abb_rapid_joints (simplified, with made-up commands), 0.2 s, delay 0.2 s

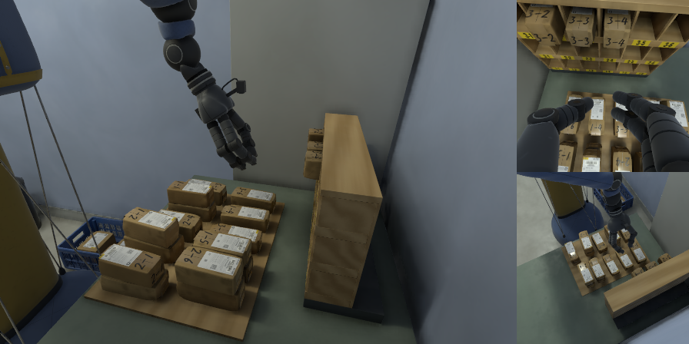R joints 105 14 -125 105 -57 -28 -89, 843 0 229, 55 -2 -84, -4 -100 0, 30, tips 0 -27 177, 15 26 178, -15 25 178. Torso joints 851. Base. Camera 972 -593 503, -15 87 -47, 98 18 2
MoveAbsJ [104.6,14.4,-124.7,105.2,-57.1,-27.7,-89.2], v10, fine, tool0;
g_MoveTo 30.2;
Set_thumb [0.0,-27.2,176.5];
Set_index [15.2,25.6,177.9];
Set_middle [-15.2,25.4,177.8];
Set_torso [851.0];
Set_base [0.0,0.0,0.0];

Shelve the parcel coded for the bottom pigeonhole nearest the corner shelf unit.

MoveAbsJ [102.7,11.4,-126.2,114.0,-62.7,-37.5,-76.6], v300, fine, tool0;
g_MoveTo 44.5;
Set_thumb [0.0,-34.4,176.6];
Set_index [15.2,32.6,178.2];
Set_middle [-15.2,32.9,177.8];
